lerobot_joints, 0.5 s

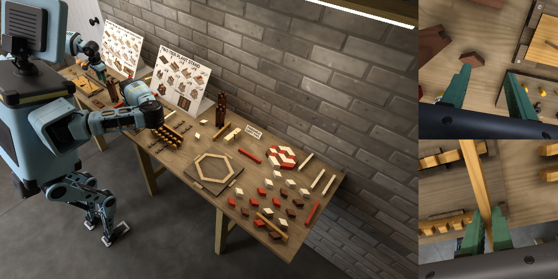R joints 107 41 -99 119 -95 82 -101, 400 -152 83, 0 1 -100, -1 -100 -1, 11. L joints 123 49 -113 109 -85 76 57, 463 252 114, 0 0 -100, 0 100 0, 44. Torso joints 469. Base. Camera -152 -1156 1076, 51 44 -74, 65 -76 0
{"right_j1.pos": 107.1, "right_j2.pos": 40.6, "right_j3.pos": -98.9, "right_j4.pos": 118.9, "right_j5.pos": -95.3, "right_j6.pos": 81.5, "right_j7.pos": -100.6, "right_grip.pos": 10, "left_j1.pos": 122.7, "left_j2.pos": 49.1, "left_j3.pos": -113.1, "left_j4.pos": 108.6, "left_j5.pos": -84.9, "left_j6.pos": 75.5, "left_j7.pos": 56.7, "left_grip.pos": 40, "t1.pos": 468.7, "forward.pos": 0.0, "left.pos": 0.0, "turn_left.pos": 0.0}

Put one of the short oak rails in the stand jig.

{"right_j1.pos": 106.8, "right_j2.pos": 38.3, "right_j3.pos": -98.6, "right_j4.pos": 117.4, "right_j5.pos": -95.2, "right_j6.pos": 81.6, "right_j7.pos": -99.7, "right_grip.pos": 0, "left_j1.pos": 122.7, "left_j2.pos": 49.1, "left_j3.pos": -113.1, "left_j4.pos": 108.7, "left_j5.pos": -84.9, "left_j6.pos": 75.5, "left_j7.pos": 56.8, "left_grip.pos": 40, "t1.pos": 468.7, "forward.pos": -0.1, "left.pos": 0.0, "turn_left.pos": 0.0}
